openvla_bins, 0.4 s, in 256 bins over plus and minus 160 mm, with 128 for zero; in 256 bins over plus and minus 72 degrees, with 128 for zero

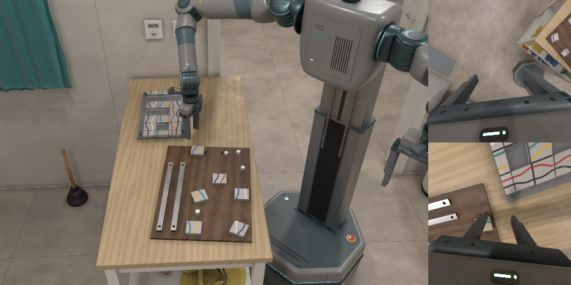R -96 -47 1894, 0 76 65, 42 -59 69, 66. L 484 127 1059, 0 76 65, -73 -44 52, 128. Base. Camera 1262, 0 -76 -65

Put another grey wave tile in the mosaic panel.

141 155 104 128 111 113 132 128 129 128 128 128 128 255 128 128 128
